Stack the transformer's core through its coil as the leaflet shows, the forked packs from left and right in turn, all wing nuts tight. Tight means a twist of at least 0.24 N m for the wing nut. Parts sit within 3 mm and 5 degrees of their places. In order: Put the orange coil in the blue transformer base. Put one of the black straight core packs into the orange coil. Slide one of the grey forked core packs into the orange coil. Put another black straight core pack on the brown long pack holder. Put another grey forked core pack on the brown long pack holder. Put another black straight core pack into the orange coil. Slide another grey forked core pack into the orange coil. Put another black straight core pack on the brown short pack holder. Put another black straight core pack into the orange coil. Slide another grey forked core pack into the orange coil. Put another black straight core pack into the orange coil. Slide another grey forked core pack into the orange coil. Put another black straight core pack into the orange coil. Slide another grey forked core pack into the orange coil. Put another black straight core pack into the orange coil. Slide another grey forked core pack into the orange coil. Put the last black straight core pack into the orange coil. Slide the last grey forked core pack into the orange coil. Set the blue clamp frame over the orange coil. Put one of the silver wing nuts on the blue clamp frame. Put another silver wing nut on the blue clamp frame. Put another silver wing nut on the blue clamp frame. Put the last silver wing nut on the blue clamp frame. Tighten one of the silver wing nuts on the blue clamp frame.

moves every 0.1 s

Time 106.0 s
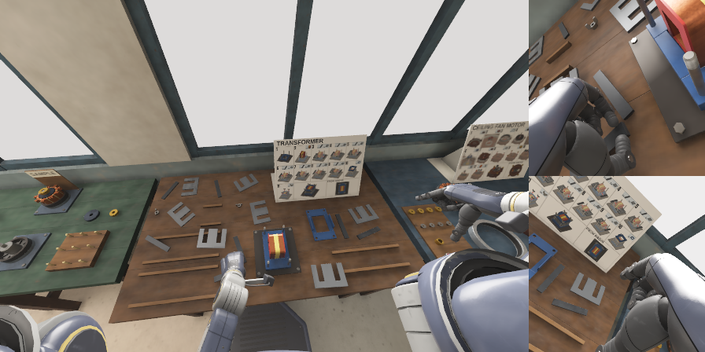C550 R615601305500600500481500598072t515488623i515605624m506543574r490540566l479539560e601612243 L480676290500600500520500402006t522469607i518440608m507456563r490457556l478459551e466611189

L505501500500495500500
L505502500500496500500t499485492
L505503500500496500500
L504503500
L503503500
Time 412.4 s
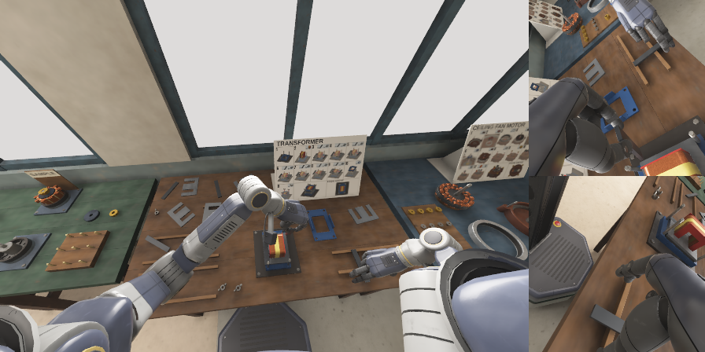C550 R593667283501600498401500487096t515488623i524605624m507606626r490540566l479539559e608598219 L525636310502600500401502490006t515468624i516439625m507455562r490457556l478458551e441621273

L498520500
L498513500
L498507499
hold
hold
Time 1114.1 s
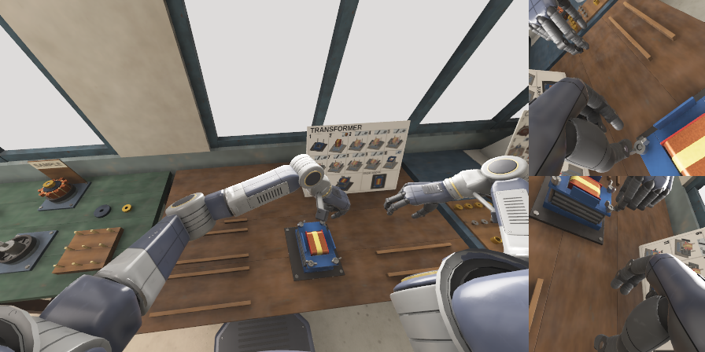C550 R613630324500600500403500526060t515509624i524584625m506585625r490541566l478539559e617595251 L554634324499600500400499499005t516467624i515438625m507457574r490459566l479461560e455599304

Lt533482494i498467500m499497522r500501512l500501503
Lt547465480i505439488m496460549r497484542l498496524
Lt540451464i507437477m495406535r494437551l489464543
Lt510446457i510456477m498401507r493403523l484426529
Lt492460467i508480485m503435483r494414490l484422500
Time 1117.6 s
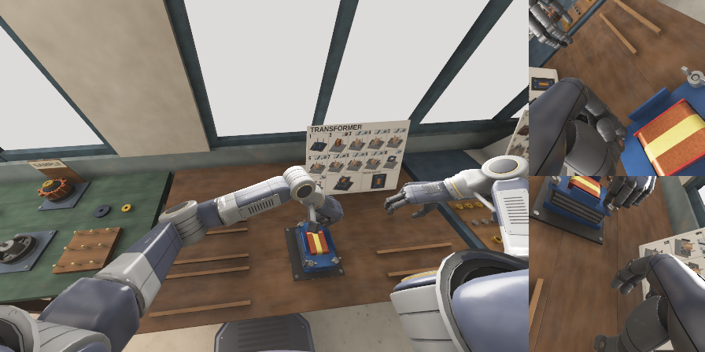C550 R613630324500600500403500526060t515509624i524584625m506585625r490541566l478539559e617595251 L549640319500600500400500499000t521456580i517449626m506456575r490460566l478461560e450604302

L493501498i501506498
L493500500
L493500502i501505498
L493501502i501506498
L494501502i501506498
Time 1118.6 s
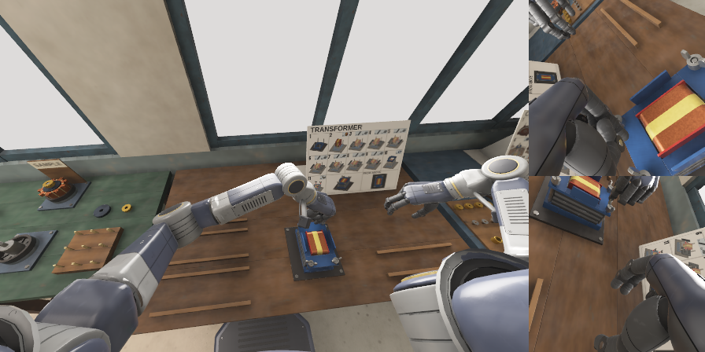C550 R613630324500600500403500526060t515509624i524584625m506585625r490541566l478539559e617595251 L544640322499600500400499499000t521456580i518456623m506456575r490460566l478461560e446605301

L499500505i499496501
L500500505
L501500504
L501500504
L501500504
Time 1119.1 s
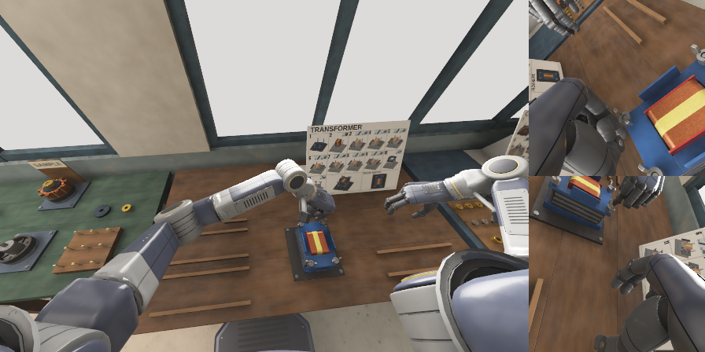C550 R613630324500600500403500526060t515509624i524584625m506585625r490541566l478539559e617595251 L545640325499600500400499499000t521456580i517452624m506456575r490460566l478461560e447604302

L502501503
L504501502
L504501502
L504501502
L504501501
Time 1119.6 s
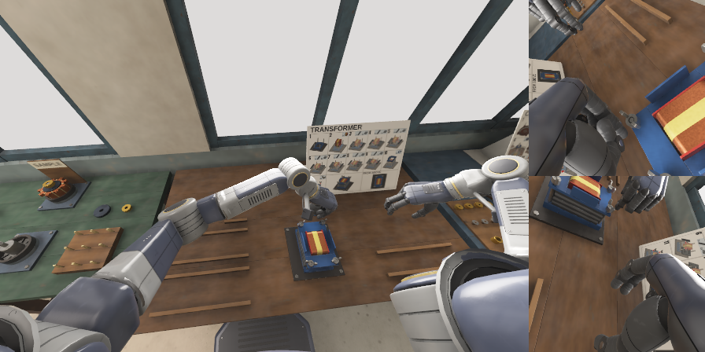C550 R613630324500600500403500526060t515509624i524584625m506585625r490541566l478539559e617595251 L547640327499600500400499499000t521456580i517452624m506456575r490460566l478461560e450603303

L504500500
L505499499
L505500498
L504501497
L504500497
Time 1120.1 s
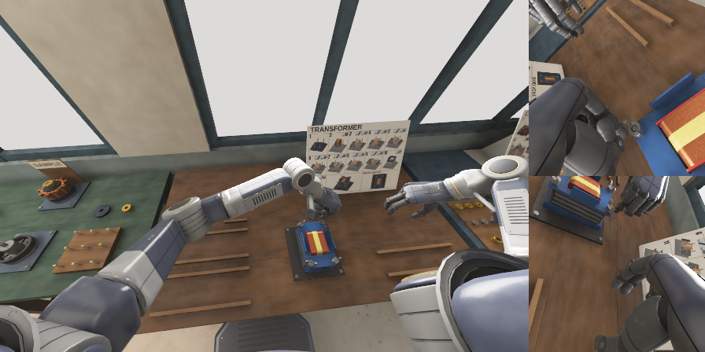C550 R613630324500600500403500526060t515509624i524584625m506585625r490541566l478539559e617595251 L550640327499600500400499499000t521456580i517452624m506456575r490460566l478461560e452602303

L504500496
L503501495
L503501494i499497501
L503501493
L502501492
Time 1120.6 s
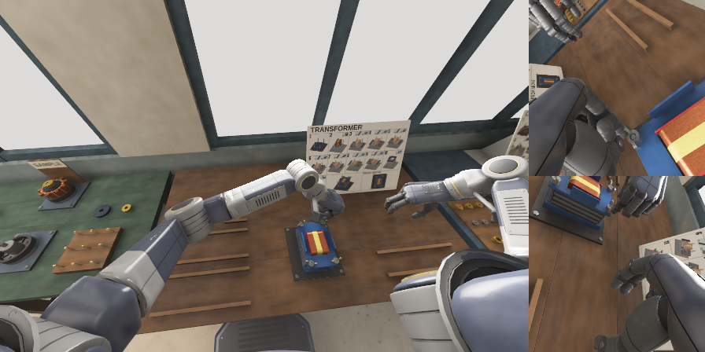C550 R613630324500600500403500526060t515509624i524584625m506585625r490541566l478539559e617595251 L552640325499600500400499499000t521456580i517451624m506456575r490460566l478461560e454602303

L501501491
L501501491
L500501491
L498501491
L497500491e497498501
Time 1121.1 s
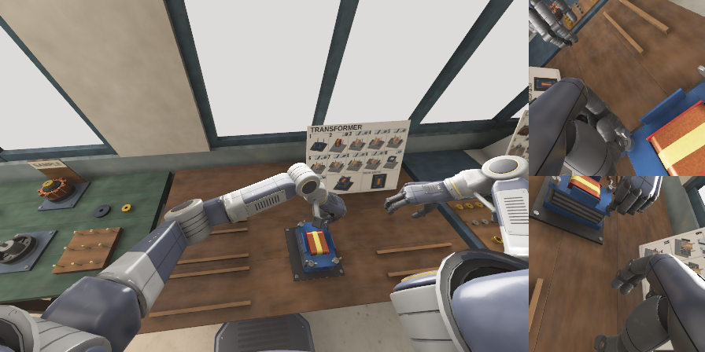C550 R613630324500600500403500526060t515509624i524584625m506585625r490541566l478539559e617595251 L552640321499600500400499499000t521456580i516448626m506456575r490460566l478461560e453603302

L496500492i500501500
L495501493i500503499
L495501494i501504499
L495501494i501506498
L494501496i501507498
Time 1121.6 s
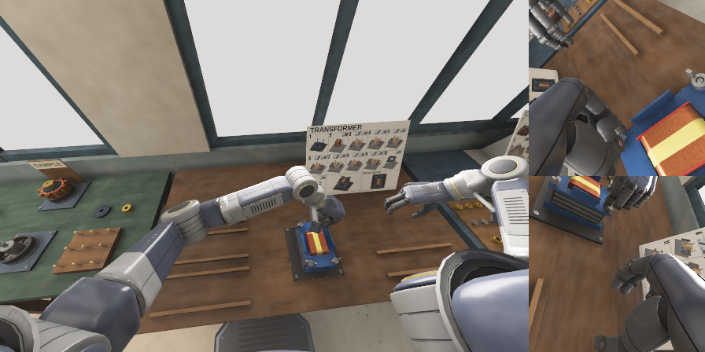C550 R613630324500600500403500526060t515509624i524584625m506585625r490541566l478539559e617595251 L551640319500600500400500499000t521456580i516447626m506456575r490460566l478461560e451603302

L492501497i501508497
L492500498i502509497
L492500499i502510496
L493501500i502511496
L493501502i501510496
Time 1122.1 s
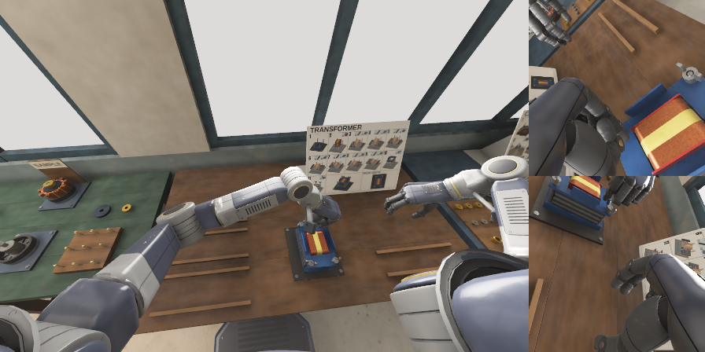C550 R613630324500600500403500526060t515509624i524584625m506585625r490541566l478539559e617595251 L547640319499600500400499499000t521456580i519459622m506456575r490460566l478461560e448605301

L494501503i500504498
L495501502i500499501
L495501502i499497501
L496500503i499495502
L496500504i499496502
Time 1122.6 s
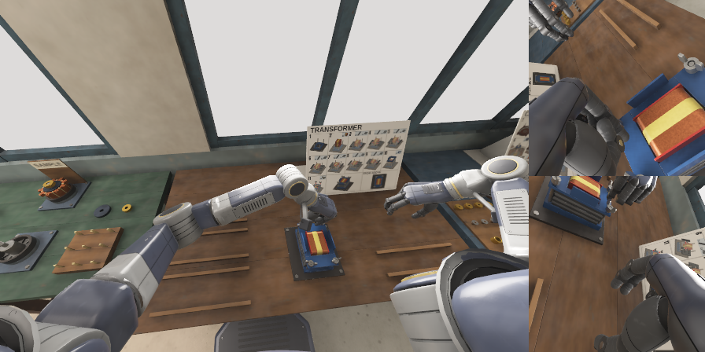C550 R613630324500600500403500526060t515509624i524584625m506585625r490541566l478539559e617595251 L545640321499600500400499499000t521456580i518457623m506456575r490460566l478461560e447605301

L497501505i499495502
L498501505
L499500505
L500500504
L501500504
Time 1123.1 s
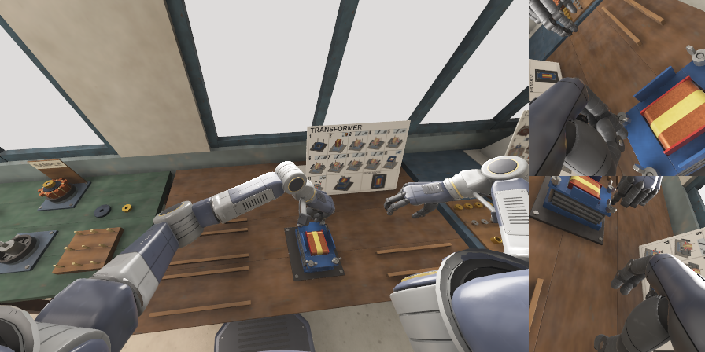C550 R613630324500600500403500526060t515509624i524584625m506585625r490541566l478539559e617595251 L545640324499600500400499499000t521456580i517453624m506456575r490460566l478461560e447604302

L501500504
L501501504
L502501503
L503500503
L504500503
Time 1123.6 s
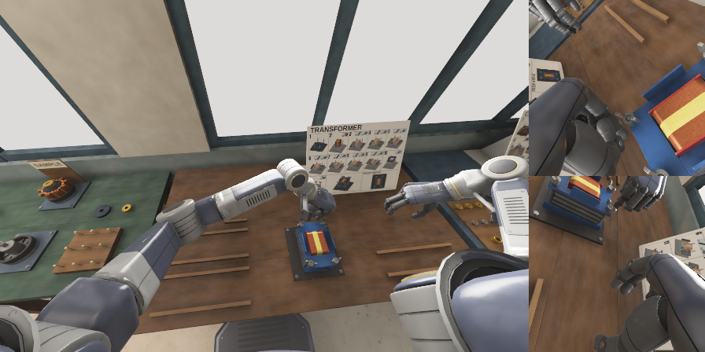C550 R613630324500600500403500526060t515509624i524584625m506585625r490541566l478539559e617595251 L546640327499600500400499499000t521456580i517453624m506456575r490460566l478461560e449603302

L504501501
L505501500
L505500500
L504500499
L502500499
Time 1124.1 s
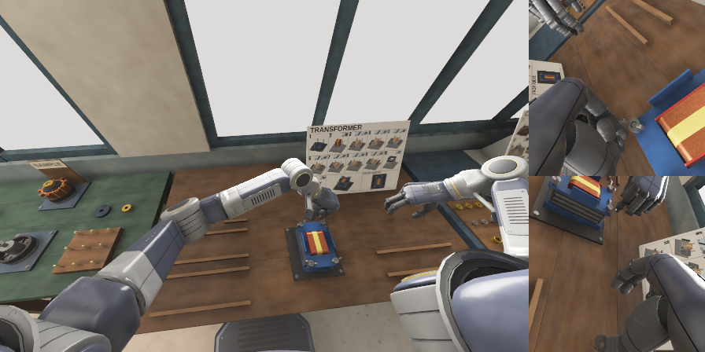C550 R613630324500600500403500526060t515509624i524584625m506585625r490541566l478539559e617595251 L549640327499600500400499499000t521456580i517453624m506456575r490460566l478461560e451602303

hold
hold
hold
L501501499
L503501499
L504500498
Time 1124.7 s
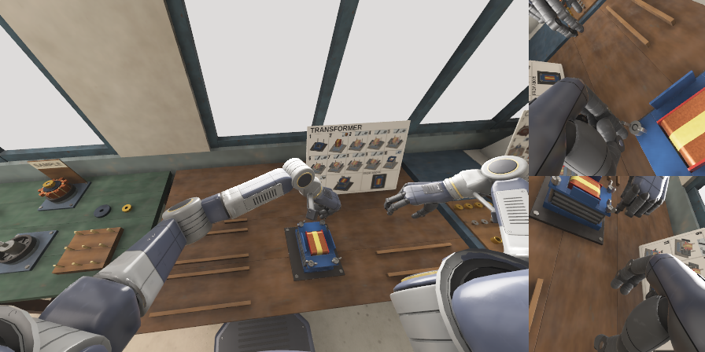C550 R613630324500600500403500526060t515509624i524584625m506585625r490541566l478539559e617595251 L550640327499600500400499499000t521456580i517453624m506456575r490460566l478461560e453602303

L504500498
L505500496
L504500495
L504501494i500497501
L504501494
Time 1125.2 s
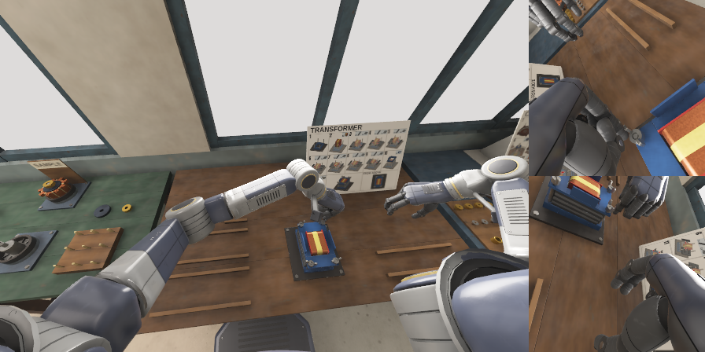C550 R613630324500600500403500526060t515509624i524584625m506585625r490541566l478539559e617595251 L553640326499600500400499499000t521456580i518454624m506456575r490460566l478461560e455602303

L503500493
L502500493i499497501
L501500493
L500500493i499498501
L499500493e499497502
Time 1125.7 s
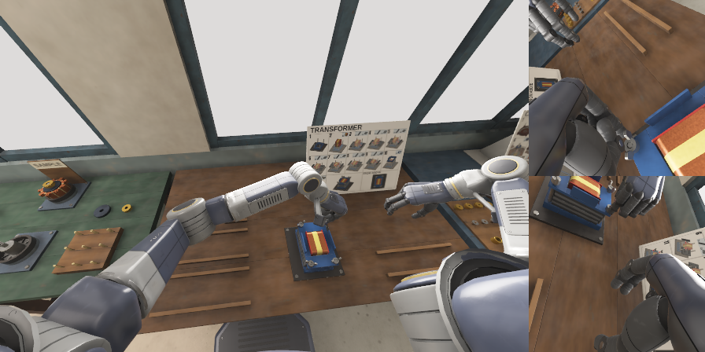C550 R613630324500600500403500526060t515509624i524584625m506585625r490541566l478539559e617595251 L554640323499600500400499499000t521456580i517450625m506456575r490460566l478461560e455602302

L499501493
L498501493i500502499
L497501493
L496500494
L495500495i500499500
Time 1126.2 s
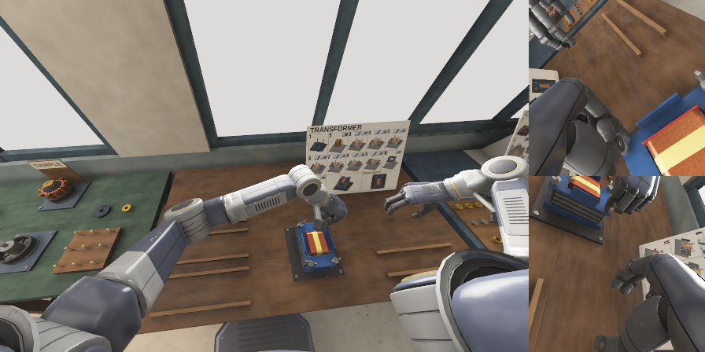C550 R613630324500600500403500526060t515509624i524584625m506585625r490541566l478539559e617595251 L553640320499600500400499499000t521456580i517452624m506456575r490460566l478461560e453602302

L494500495
L493501496
L492501497i499498501
L492501498
L493501499
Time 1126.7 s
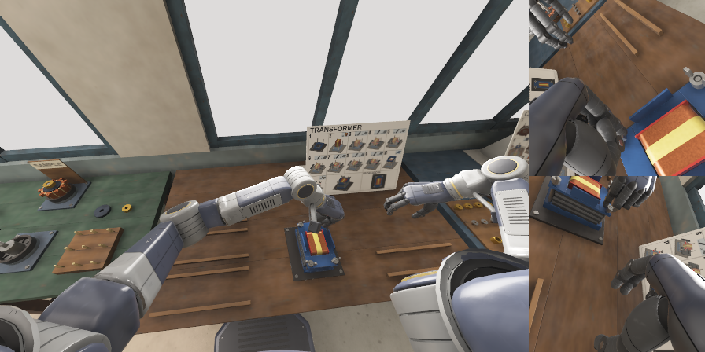C550 R613630324500600500403500526060t515509624i524584625m506585625r490541566l478539559e617596251 L550640319500600500400500499000t521456580i517449625m506456575r490460566l478461560e450604302

L493501500i500502499
L493502501
L493502502i500504499
L493501503i500501500
L493501503i500501500
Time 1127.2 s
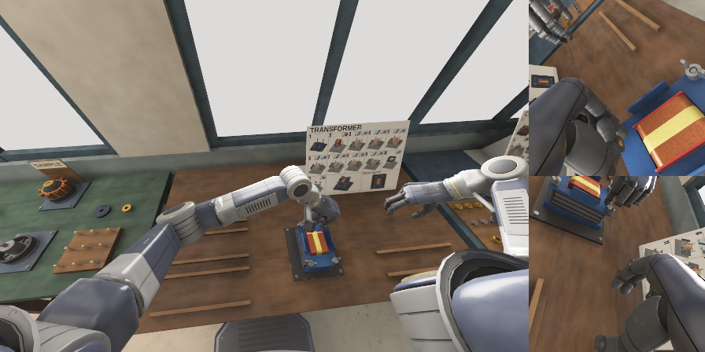C550 R613630324500600500403500526060t515509624i524584625m506585625r490541566l478539559e617596251 L547641320499600500400499499000t521456580i517451625m506456575r490460566l478461560e448605302

L494501504i500502499
L496501505i500503499
L496500506i500503499
L497500506
L499500507
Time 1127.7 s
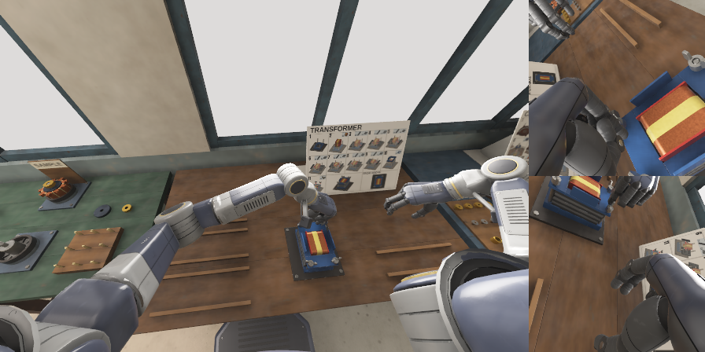C550 R613630325500600500403500526060t515509624i524584625m506585625r490541566l478539559e617595251 L545641322499600500400499499000t521456580i517453624m506456575r490460566l478461560e447605302

L500500507
L500500505
hold
Li500499500
Li500498501
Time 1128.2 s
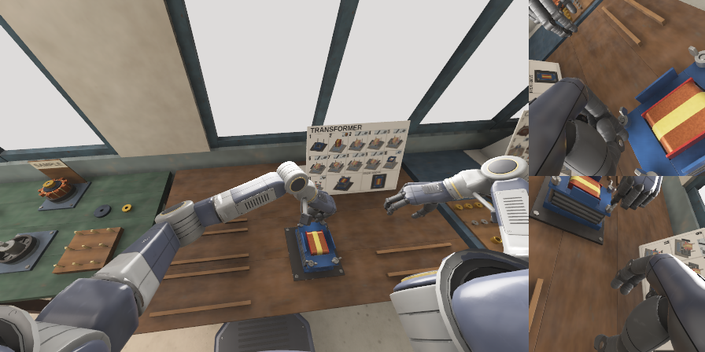C550 R613630324500600500403500526060t515509624i524584625m506585625r490541566l478539559e617595251 L546641324499600500400499499000t521456580i518456623m506456575r490460566l478461560e448604302

hold
L500500501i499498501
L502499503i499497501
L504499504i499496501
L504500503
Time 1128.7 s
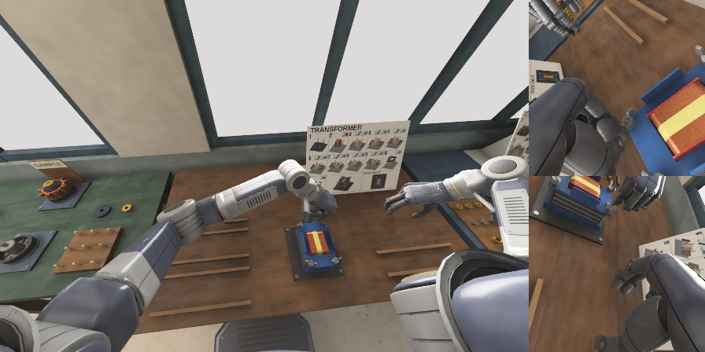C550 R613630324500600500403500526060t515509624i524584625m506585625r490541566l478539559e617595251 L547640326499600500400499499000t521456580i518455624m506456575r490460566l478461560e449603302

L504500503
L505500502
L505501502
L505501501
L505501500
